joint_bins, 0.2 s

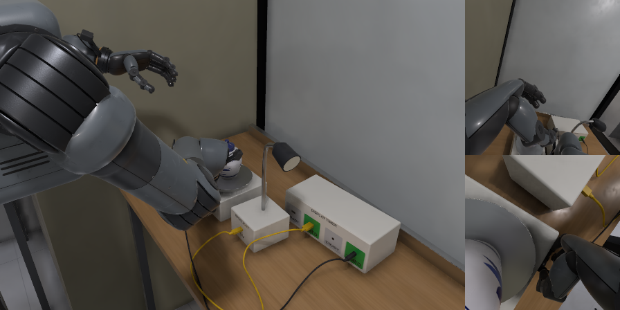R joints 37 -1 -67 60 49 -62 159, 449 189 39, 2 82 -57, -20 -56 -81, 0, tips 16 35 107, 25 54 110, 6 45 63, -14 43 57. L joints -54 70 10 137 5 6 112, 408 253 382, 30 -82 -49, -95 -26 -15, 57, tips 17 -10 124, 27 -83 125, 6 -84 125, -16 -84 121. Torso joints 825. Base. Camera 12 -675 766, 46 72 -52, 83 -55 -2

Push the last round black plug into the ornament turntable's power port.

127 129 128 131 127 127 130 0 128 128 128 128 128 128 128 128 128 128 128 128 127 128 129 128 128 128 128 152 128 128 128 128 128 128 128 128 128 128 128 128 128 128 128 128
